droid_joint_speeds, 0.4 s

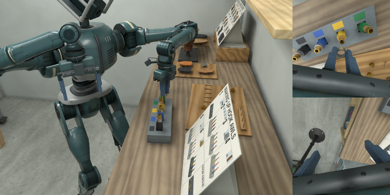R joints 114 50 -85 107 -75 104 -106, 428 -218 1115, 14 0 -99, 26 97 4, 110. L joints 102 51 -96 119 99 -90 81, 390 188 968, 0 1 -100, -23 97 1, 21. Torso joints 357. Base. Camera 1251 -540 1565, -71 51 -48, 59 80 -2

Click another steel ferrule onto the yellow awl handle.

[0.00, 0.00, 0.00, 0.00, 0.00, 0.00, 0.00, 0.00, -0.03, -0.02, -0.02, 0.01, -0.03, 0.03, 0.03, 0.90, 0.000, 0.000, 0.000, 0.000]
